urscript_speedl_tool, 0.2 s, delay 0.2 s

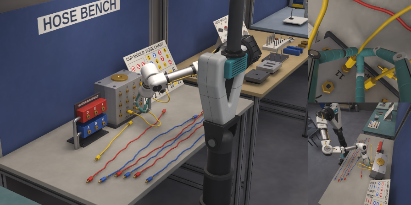R -52 1099 2398, -12 88 45, -51 34 -79, 1, tips 0 -10 199, 4 4 199, -3 3 200. Base. Camera 1159, 0 40 92, 100 0 0

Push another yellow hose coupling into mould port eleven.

speedl(in_tool([-0.041, 0.002, 0.004, 0.00, 0.00, 0.00]), a=5)
rq_move(169)
set_thumb([0.000, 0.041, -0.028])
set_index([-0.050, -0.030, -0.045])
set_middle([0.049, -0.029, -0.046])
set_base([0.000, 0.000, 0.00])
